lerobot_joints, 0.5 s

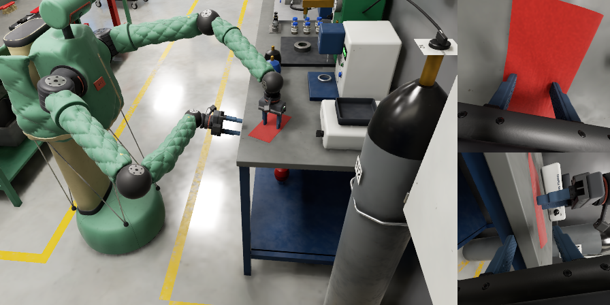R joints 74 42 -97 123 -11 -82 7, 787 -98 866, 98 -1 -17, 17 -1 98, 60. L joints 101 10 -111 67 107 -76 -62, 934 -78 875, 1 -1 -100, -90 43 -1, 55. Torso joints 558. Camera 953 -1377 1813, -13 75 -65, 99 13 -5
{"right_j1.pos": 74.5, "right_j2.pos": 42.4, "right_j3.pos": -96.9, "right_j4.pos": 123.3, "right_j5.pos": -10.9, "right_j6.pos": -82.2, "right_j7.pos": 7.2, "right_grip.pos": 55, "left_j1.pos": 100.9, "left_j2.pos": 9.5, "left_j3.pos": -111.2, "left_j4.pos": 67.2, "left_j5.pos": 107.2, "left_j6.pos": -75.8, "left_j7.pos": -61.9, "left_grip.pos": 50, "t1.pos": 557.7}

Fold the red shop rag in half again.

{"right_j1.pos": 74.5, "right_j2.pos": 42.4, "right_j3.pos": -96.9, "right_j4.pos": 123.3, "right_j5.pos": -10.8, "right_j6.pos": -82.2, "right_j7.pos": 7.2, "right_grip.pos": 55, "left_j1.pos": 99.7, "left_j2.pos": 10.8, "left_j3.pos": -108.5, "left_j4.pos": 70.1, "left_j5.pos": 104.7, "left_j6.pos": -77.3, "left_j7.pos": -81.8, "left_grip.pos": 50, "t1.pos": 557.5}
